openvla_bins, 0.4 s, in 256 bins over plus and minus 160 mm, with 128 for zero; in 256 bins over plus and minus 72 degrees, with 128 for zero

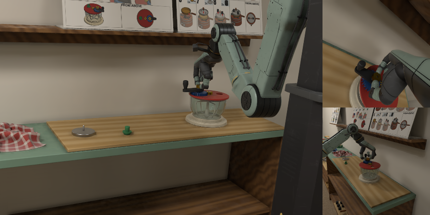R 155 -74 1636, -7 97 25, -24 -26 94, 11, tips 22 35 128, 24 76 130, 8 53 82, -13 48 73. Camera 1303, 7 -96 -25

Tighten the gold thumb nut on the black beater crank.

127 128 126 124 186 143 0 128 128 128 128 128 129 128 129 124 128 129 125
